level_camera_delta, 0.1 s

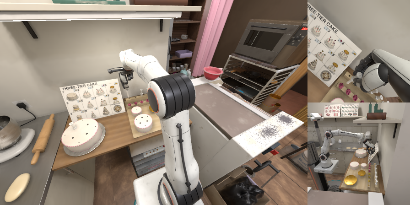R -219 449 693, 0 100 2, -47 -2 88, 4, tips 21 50 176, 34 77 178, 9 74 177, -14 61 80, -31 59 72. Base. Camera 1599, 0 66 75, 100 0 0

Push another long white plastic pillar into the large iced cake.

R473494456498493500496t501508498i498494498m500498499r500500499l501500501 B500500500
